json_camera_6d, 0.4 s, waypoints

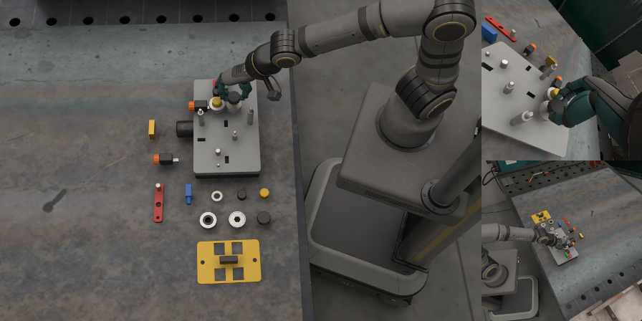R -15 -152 1297, 0 43 90, -99 -14 6, 23, tips 13 21 104, 21 58 105, 5 57 105. Base. Camera 1215, 1 -42 -91
{"arm": {"position": [-0.015, -0.152, 1.297], "rotation": [-0.157, 0.893, -0.422, -0.988, -0.144, 0.063], "gripper": 0.023, "thumb": [0.013, 0.021, 0.104], "index": [0.021, 0.058, 0.105], "middle": [0.005, 0.057, 0.105]}, "base": [0.000, 0.000, 0.000]}

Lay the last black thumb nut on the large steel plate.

{"arm": {"position": [-0.016, -0.151, 1.296], "rotation": [0.349, 0.850, -0.394, -0.937, 0.315, -0.150], "gripper": 0.008, "thumb": [0.014, 0.041, 0.098], "index": [0.019, 0.046, 0.102], "middle": [0.005, 0.047, 0.101]}, "base": [0.000, 0.000, 0.000]}
